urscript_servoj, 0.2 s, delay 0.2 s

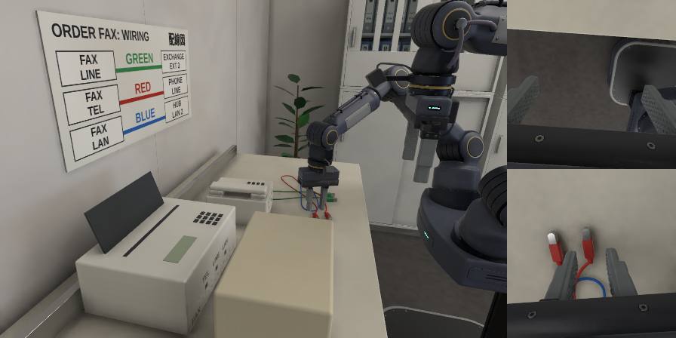R joints -29 60 9 68 -27 66 -66, 505 94 45, 0 0 -100, 91 43 0, 30. L joints 12 -5 -4 85 -20 94 -19, 325 412 306, 0 0 -100, 0 -100 0, 110. Torso joints 418. Base. Camera 459 1021 492, 24 -91 -34, -97 -26 2
servoj([-0.5137, 1.0558, 0.1626, 1.1922, -0.4716, 1.1555, -1.1525]) # right
rq_move(186) # right
servoj([0.2062, -0.0951, -0.0784, 1.4854, -0.3432, 1.6448, -0.3286]) # left
rq_move(0) # left
set_torso([0.418])
set_base([0.000, 0.000, 0.0000])

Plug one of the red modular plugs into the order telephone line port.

servoj([-0.5038, 1.0885, 0.1622, 1.1934, -0.4852, 1.1233, -1.1763]) # right
set_base([0.000, 0.000, 0.0002])
